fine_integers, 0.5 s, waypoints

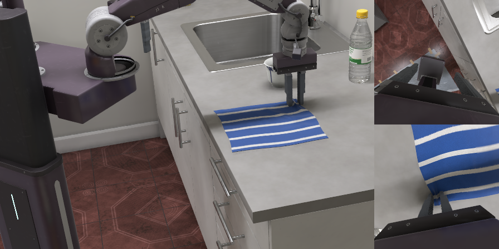R 398 -552 13, 0 0 -100, -68 73 0, 20. L 343 -23 128, 0 0 -100, 0 -100 0, 110. Camera -1067 -1239 787, 72 53 -46, 55 -83 -9
39774,-55191,1340,-11547,29199,-32,2034,34316,-2290,12795,-31402,-2,26,11000

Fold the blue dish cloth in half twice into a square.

39724,-55155,1040,-11549,29197,-36,384,34336,-2330,12783,-31406,-2,20,11000
